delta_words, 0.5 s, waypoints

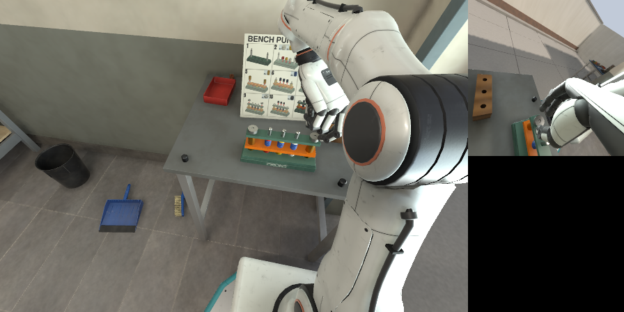R 246 443 462, 0 100 0, 58 0 -81, 33, tips 21 39 176, 34 93 178, 8 93 178, -14 57 94, -30 56 84. Base. Camera 597, 0 78 63, 100 0 0

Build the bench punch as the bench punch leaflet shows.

R up 6 ccw 37 open 1t500500500i500500500m500500500r500501500l500500500 B500500500
